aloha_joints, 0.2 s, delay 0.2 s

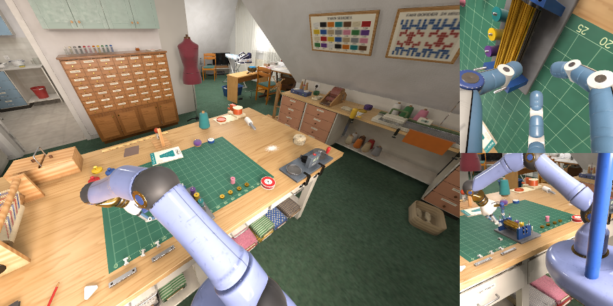R joints -21 49 15 75 -43 83 -38, 554 135 124, 3 -61 -79, 5 79 -61, 38, tips 0 -27 147, 23 14 146, -24 14 147. Torso joints 590. Camera 14 106 749, 68 -42 -60, -52 -85 0
[-0.373, 0.848, 0.267, 1.316, -0.756, 1.449, -0.670, 0.27, 0.000, -0.027, 0.147, 0.023, 0.014, 0.146, -0.024, 0.014, 0.147, 0.590]

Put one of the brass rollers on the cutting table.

[-0.349, 0.894, 0.211, 1.372, -0.861, 1.410, -0.739, 0.27, 0.000, -0.027, 0.147, 0.023, 0.014, 0.146, -0.024, 0.014, 0.147, 0.590]
